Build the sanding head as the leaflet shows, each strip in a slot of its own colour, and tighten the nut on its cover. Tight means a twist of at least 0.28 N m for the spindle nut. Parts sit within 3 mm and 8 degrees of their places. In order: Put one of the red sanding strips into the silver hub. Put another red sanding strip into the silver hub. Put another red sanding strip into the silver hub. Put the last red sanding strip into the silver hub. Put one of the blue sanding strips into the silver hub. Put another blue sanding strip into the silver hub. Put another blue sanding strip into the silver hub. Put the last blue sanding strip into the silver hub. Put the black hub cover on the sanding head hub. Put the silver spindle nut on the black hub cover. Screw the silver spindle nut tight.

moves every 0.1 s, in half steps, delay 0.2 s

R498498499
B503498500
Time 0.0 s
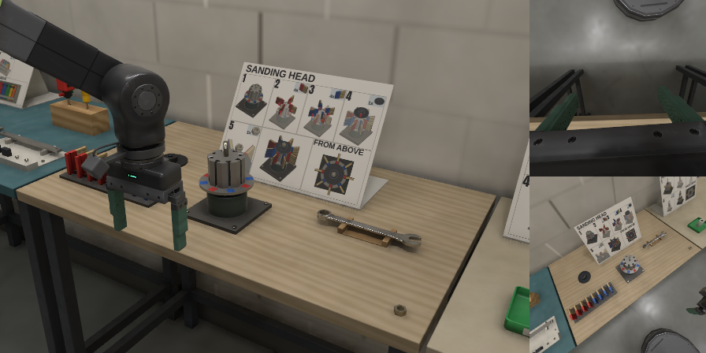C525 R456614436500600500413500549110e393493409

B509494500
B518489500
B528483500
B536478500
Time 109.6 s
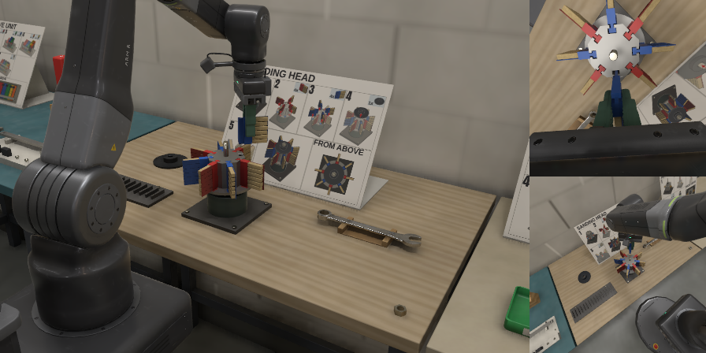C525 R494606529500600500477500597011e450494467

hold
hold
R498500499
hold
R500502497
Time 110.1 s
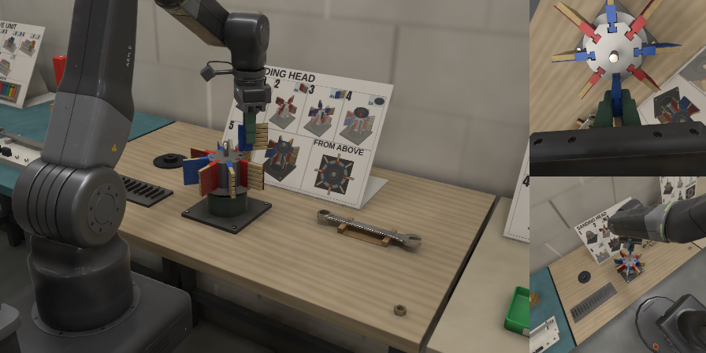C525 R493609529500600500477500597011e450495468

R500504497
R500506497
R500506497
R498506499
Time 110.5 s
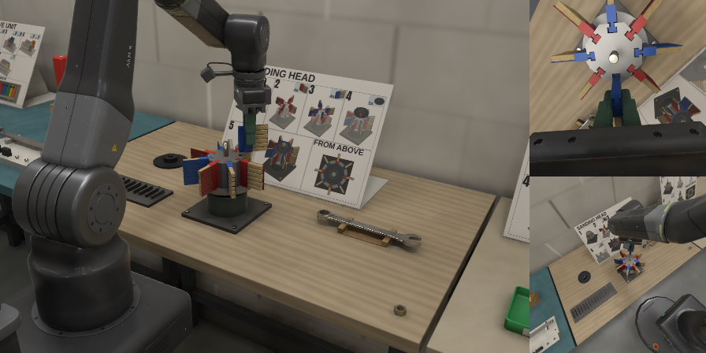C525 R493610529500600500477500597011e450495469

R498506499
R500506497
R500508497
R500510497
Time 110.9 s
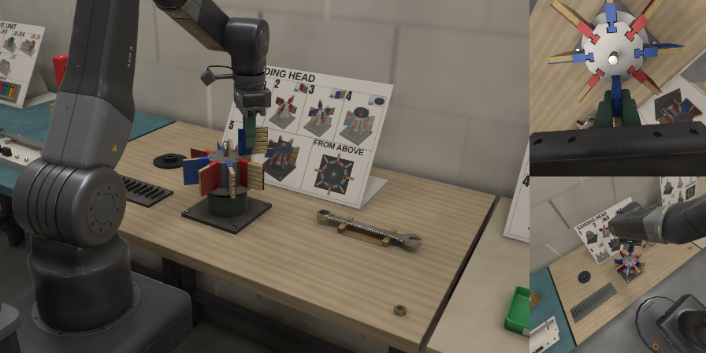C525 R493611529500600500477500597011e451495470

R498510499
R498508499
R498508499
R500510497
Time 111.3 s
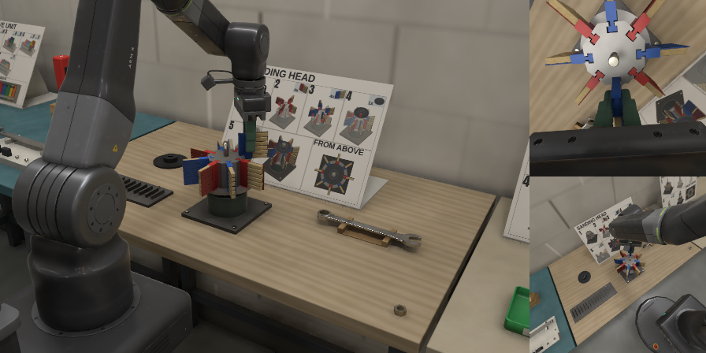C525 R493614528500600500477500597011e451496471

R500510497
R500510497
R500510497
R500510497
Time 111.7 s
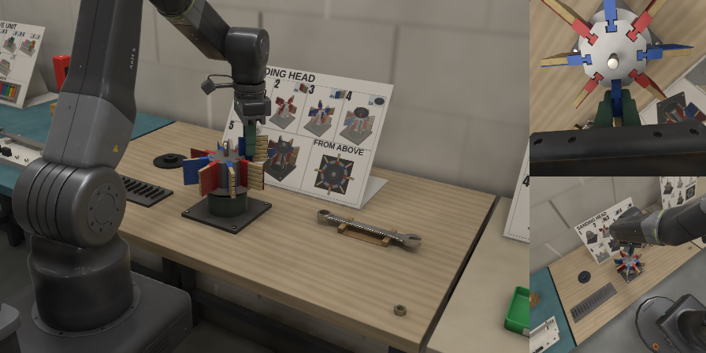C525 R493616528500600500477500597011e452497473

R498510499
R498510499
R498510499
R500508497
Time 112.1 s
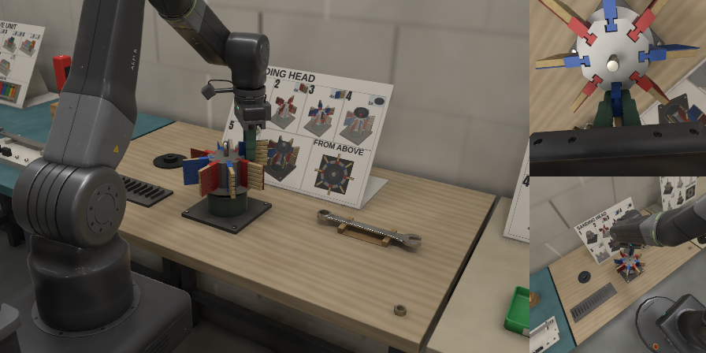C525 R493619528500600500477500597011e452498474

R500508497
R498510499
R498510499
R500510497
